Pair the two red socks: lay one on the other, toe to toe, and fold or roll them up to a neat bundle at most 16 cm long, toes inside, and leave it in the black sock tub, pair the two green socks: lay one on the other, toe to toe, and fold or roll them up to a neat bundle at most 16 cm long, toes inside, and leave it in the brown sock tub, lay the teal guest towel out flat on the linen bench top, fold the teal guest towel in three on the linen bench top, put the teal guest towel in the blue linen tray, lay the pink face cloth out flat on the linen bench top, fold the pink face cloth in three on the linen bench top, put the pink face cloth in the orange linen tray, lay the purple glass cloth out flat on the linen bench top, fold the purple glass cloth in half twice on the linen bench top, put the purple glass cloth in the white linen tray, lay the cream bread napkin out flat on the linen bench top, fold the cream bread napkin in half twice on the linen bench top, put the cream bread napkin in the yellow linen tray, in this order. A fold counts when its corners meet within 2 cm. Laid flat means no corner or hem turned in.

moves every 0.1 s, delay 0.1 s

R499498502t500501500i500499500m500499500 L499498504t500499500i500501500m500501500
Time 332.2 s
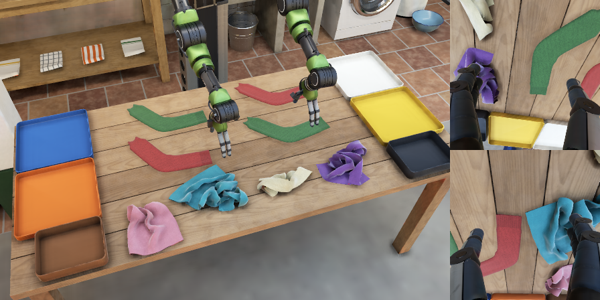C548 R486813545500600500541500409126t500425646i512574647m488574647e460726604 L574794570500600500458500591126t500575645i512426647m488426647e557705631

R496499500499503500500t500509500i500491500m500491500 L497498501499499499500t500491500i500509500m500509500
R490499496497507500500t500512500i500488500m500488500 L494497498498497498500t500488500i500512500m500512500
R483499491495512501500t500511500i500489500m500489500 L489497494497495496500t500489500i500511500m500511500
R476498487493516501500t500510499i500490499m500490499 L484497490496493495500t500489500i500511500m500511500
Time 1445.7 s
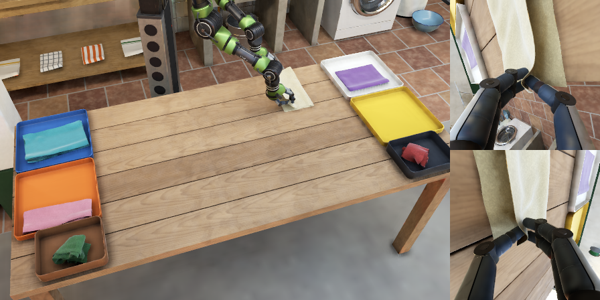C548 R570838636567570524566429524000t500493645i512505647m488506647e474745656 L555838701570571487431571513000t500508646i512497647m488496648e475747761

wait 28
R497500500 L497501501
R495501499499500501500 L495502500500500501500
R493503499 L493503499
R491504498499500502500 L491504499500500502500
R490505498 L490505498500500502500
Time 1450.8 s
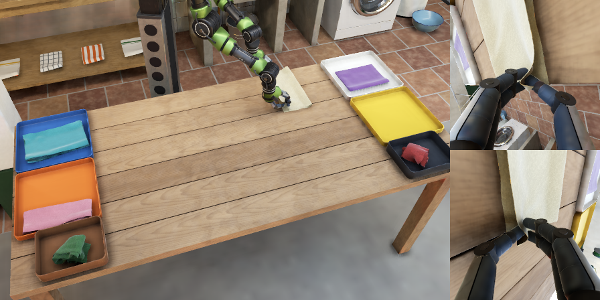C548 R565841634565573523569431525000t500493645i512506646m488506647e472746656 L550841700567573487428568513000t500508646i512497647m488496648e475747761

Rt500487501i500513501m500513500 Lt500513501i500484500m500485500
Rm500509501 Lt500509500i500489500
Lt500503500i500495500m500495500
Rt500499500i500501500 Li500499500
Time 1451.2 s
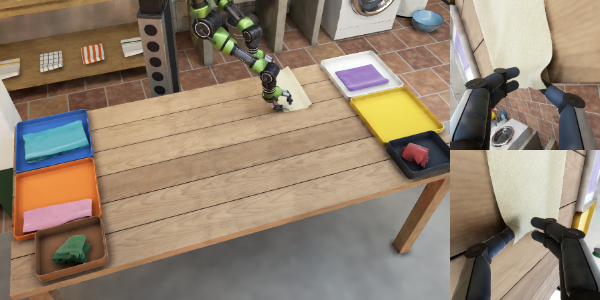C548 R565841635565573523568431525020t500481645i512518647m488518646e472746656 L551841700567573487428568513021t500520646i512482647m488482647e475747761

L500500500
R499499500 L499500500
R495498499 L494499499
R490497497 L488499499
R483496494 L479497497
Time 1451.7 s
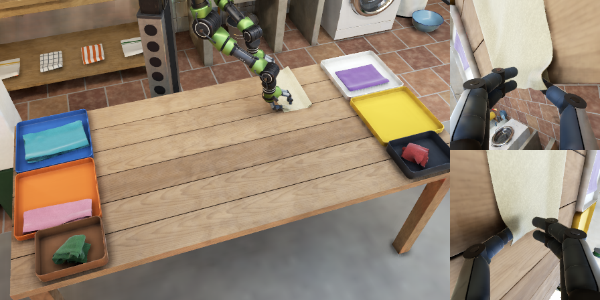C548 R565841634565573523568431525023t500480645i512519647m488519647e472746656 L550841700567573487428568513022t500520645i512481647m488481647e475747761

R478495492 L473496495
R475494492 L469494494500500499500
R474492493500501499500 L469492494500500498500
R477487494501500498500 L471487495500500497500
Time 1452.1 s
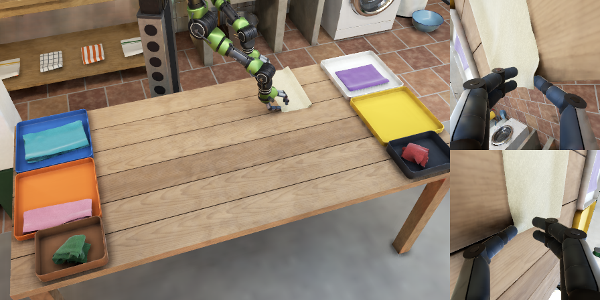C548 R559840632565573523569431525023t500480645i512519647m488519647e467747657 L543840698567573487428568513022t500520645i512481647m488481647e471748763

R479482494501500496500 L474482495499500496500
R483476496501500496500 L479477496499500496500
R486472497501500495500 L483473497499500496500
R490470498502500495500 L488470498499500496500
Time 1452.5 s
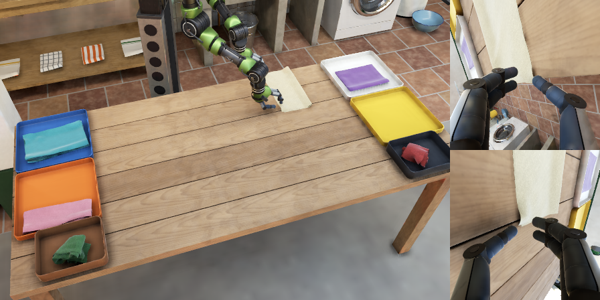C548 R553835630567571524566429524023t500480645i512519647m488519647e459748661 L535835696570570487431571513022t500520645i512481647m488481647e466748768

R493469499502500495500 L492469498499500495500
R497470500502500496500 L495470500499500496500
R498472500501500496500 L498472500499500496500
R499477500 L498477501499500497500
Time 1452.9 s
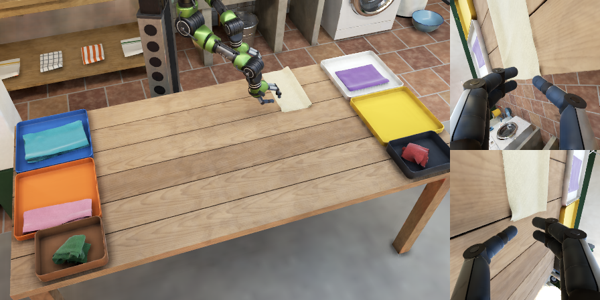C548 R550825629570567525563426522023t500480645i512519647m488519647e453749664 L532826695573567486434574512022t500520645i512481647m488481647e463749772

R499482501501500498500 L499482500499500497500
R500488501 L499488501
hold
R499497501500500499500
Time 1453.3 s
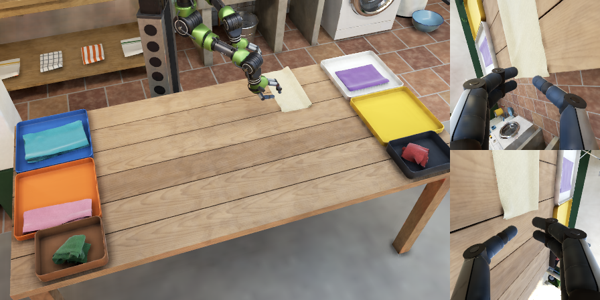C548 R550819629572565526561424521023t500480645i512519647m488519647e451749665 L532819695575565486436576512022t500520645i512481647m488481647e462749775

hold
hold
hold
L499499500
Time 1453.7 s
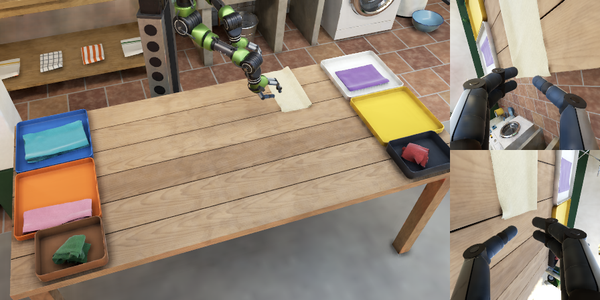C548 R550818629572564526560423521023t500480645i512519647m488519647e451749665 L532819695575564486437577512022t500520645i512481647m488481647e462749775

Re500504500 Le500504500
R499498501e499508501 Le500508501
Re498514501 Le499514502
Re497518502 L499498501e498518503
Re497522502 Le498522503
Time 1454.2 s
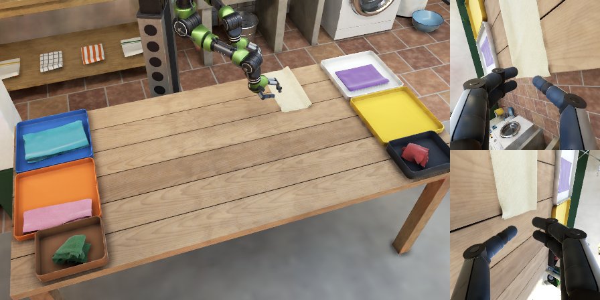C548 R550818629572564526560423521023t500480645i512519647m488519647e450751665 L532819695575564486437577512022t500520645i512481647m488481647e461751775

Re497524502 Le498524503
Re498526501 Le499526502
Re499526501 Le499526502
Re499525501 L500500501e499525501
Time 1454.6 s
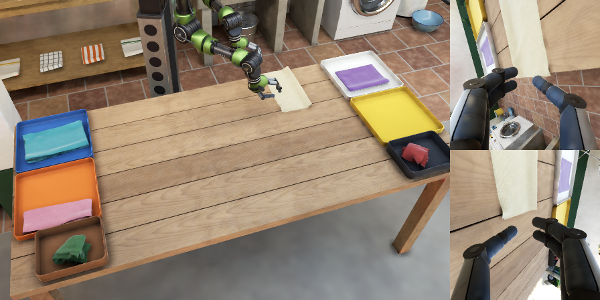C548 R550818629572564525561423521023t500480645i512519647m488519647e449758666 L532819695575564486437577512022t500520645i512481647m488481647e461758777

R500500500e500523500 Le500523501
Re500520500 Le500520500
Re500516500 Le500516500
R499500501 L499500501
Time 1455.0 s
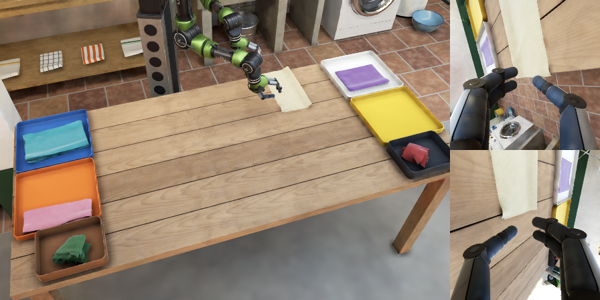C548 R550818629572564526561423521023t500480645i512519647m488519647e449766666 L532819695575564486437577512022t500520645i512481647m488481647e460766777

hold
hold
hold
R506499505499499502500t500502500i500498500m500498500 L507500499500499501500t500498500i500502500m500502500
R513500511499499503500t500507498i500495498m500494498 L517501496501498503500t500493498i500505499m500505499
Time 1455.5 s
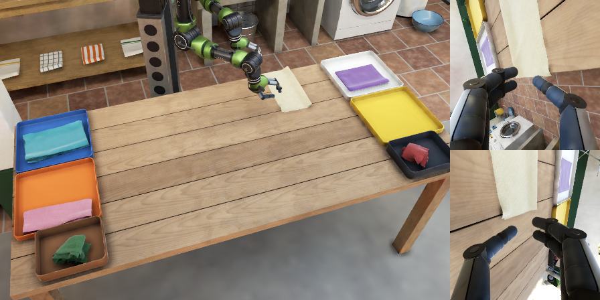C548 R550818629572564526560423521023t500480645i512519647m488519647e449768666 L532819695575564486437577512022t500520645i512481647m488481647e460768777

R524500518498498505500t500503500i500497500m500496500 L530502494501498505500t500497500i500503500m500503500
R531502523497497507500t500506498i500495499m500495499 L539503492501497507500t500494498i500505499m500505499
R536504525497496508500t500513494i500489496m500489496 L545504492501496509500t500486494i500511496m500511496
R538507526497496509500t500502500i500499500m500498500 L547505493501496510500t500497499i500503499m500502499
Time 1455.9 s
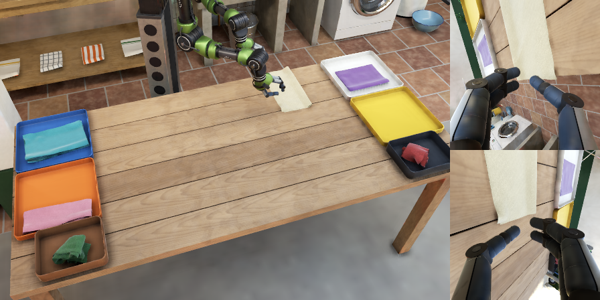C548 R556819633569568526564427524014t500484645i512515646m488515646e453768664 L539819693573568488433574511014t500515645i512485646m488485646e464768771

R540508525496495509500t500507498i500494498m500494498 L548507495501496510500t500493497i500507498m500507498
R541510525496495509500t500493504i500505503m500506503 L547509498501496510500t500508504i500495503m500495503
R542511524496496509500t500494503m500505502 L547511502502496510500
R542514522496496510500 L546513505502496510500m500495502
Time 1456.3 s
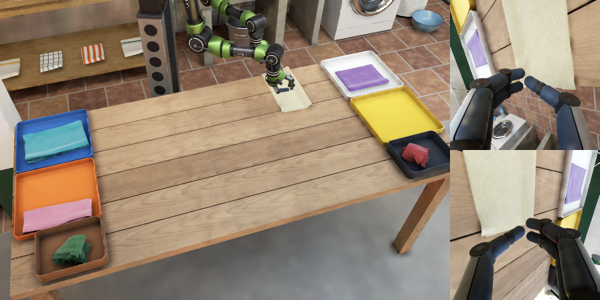C548 R569822641560576526569435530001t500491643i512510645m488509645e466767660 L555822691565576492425565509000t500508642i512491644m488491644e475766760

R541518520496497509500 L544518508501497510500
R539522517496498508500 L541522509501498509500
R534525514497499507500 L536525510500499508500i500499500
R529526511497500506500 L530525510500500507500t500501500
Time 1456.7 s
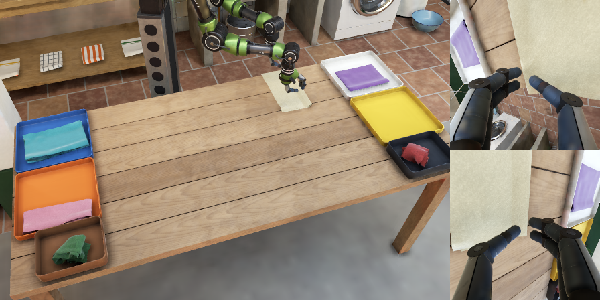C548 R582828648551582524574443535013t500485646i512514647m488514647e483762659 L569828693556582496418557507012t500515645i512486647m488486647e488761752

R523522508498500505500 L523523509500500505500
R516517505498500504500 L517518507500500504500
R510510503 L510511505
hold
